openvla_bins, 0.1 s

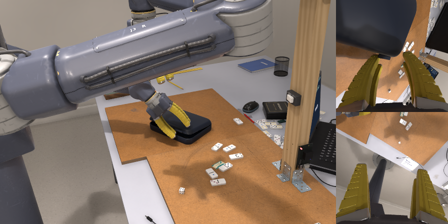R -52 -100 932, 6 89 46, 65 31 -69, 110. L 51 68 1333, 67 71 21, 73 -60 -31, 57. Camera 1503, -6 -89 -46

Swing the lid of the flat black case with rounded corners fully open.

128 128 128 128 128 128 255 129 115 124 131 130 129 128
